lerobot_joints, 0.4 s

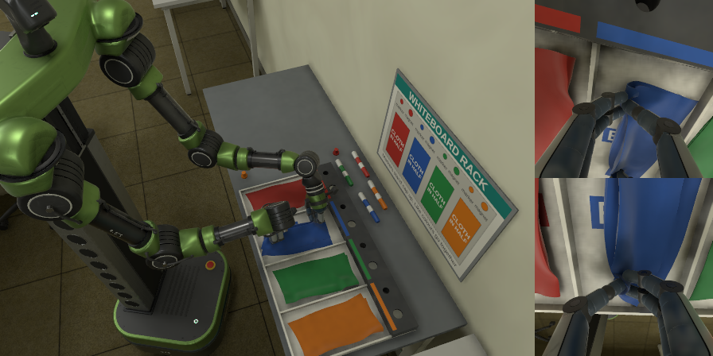R joints -23 17 82 40 -103 88, 494 27 26, 0 0 -100, 54 -84 0, 0, tips 0 -5 142, 12 7 144, -12 7 144. L joints -5 21 76 32 -72 124, 631 118 22, 0 0 -100, 55 -84 0, 0, tips 0 6 145, 12 -3 147, -12 -4 147. Torso joints 609. Base. Camera 643 -651 1227, -14 61 -78, 99 15 -6
{"right_j1.pos": -22.8, "right_j2.pos": 16.7, "right_j3.pos": 81.9, "right_j4.pos": 40.4, "right_j5.pos": -103.1, "right_j6.pos": 87.6, "right_grip.pos": 0, "right_thumb_x.pos": 0.0, "right_thumb_y.pos": -5.4, "right_thumb_z.pos": 141.9, "right_index_x.pos": 11.5, "right_index_y.pos": 7.1, "right_index_z.pos": 144.1, "right_middle_x.pos": -11.5, "right_middle_y.pos": 6.7, "right_middle_z.pos": 144.4, "left_j1.pos": -4.9, "left_j2.pos": 20.6, "left_j3.pos": 75.7, "left_j4.pos": 32.3, "left_j5.pos": -71.9, "left_j6.pos": 124.5, "left_grip.pos": 0, "left_thumb_x.pos": 0.0, "left_thumb_y.pos": 5.6, "left_thumb_z.pos": 145.2, "left_index_x.pos": 11.5, "left_index_y.pos": -3.2, "left_index_z.pos": 147.0, "left_middle_x.pos": -11.5, "left_middle_y.pos": -4.3, "left_middle_z.pos": 147.1, "t1.pos": 608.8, "forward.pos": 0.0, "left.pos": 0.0, "turn_left.pos": 0.0}

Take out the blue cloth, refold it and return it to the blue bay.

{"right_j1.pos": -22.3, "right_j2.pos": 16.5, "right_j3.pos": 84.9, "right_j4.pos": 40.7, "right_j5.pos": -105.0, "right_j6.pos": 88.7, "right_grip.pos": 0, "right_thumb_x.pos": 0.0, "right_thumb_y.pos": 13.7, "right_thumb_z.pos": 130.9, "right_index_x.pos": 11.5, "right_index_y.pos": -9.1, "right_index_z.pos": 136.3, "right_middle_x.pos": -11.5, "right_middle_y.pos": -9.1, "right_middle_z.pos": 136.7, "left_j1.pos": -5.7, "left_j2.pos": 20.6, "left_j3.pos": 78.6, "left_j4.pos": 31.2, "left_j5.pos": -73.4, "left_j6.pos": 125.8, "left_grip.pos": 0, "left_thumb_x.pos": 0.0, "left_thumb_y.pos": -22.2, "left_thumb_z.pos": 127.3, "left_index_x.pos": 11.5, "left_index_y.pos": 19.5, "left_index_z.pos": 133.7, "left_middle_x.pos": -11.5, "left_middle_y.pos": 17.3, "left_middle_z.pos": 135.2, "t1.pos": 608.8, "forward.pos": 0.0, "left.pos": 0.0, "turn_left.pos": 0.0}
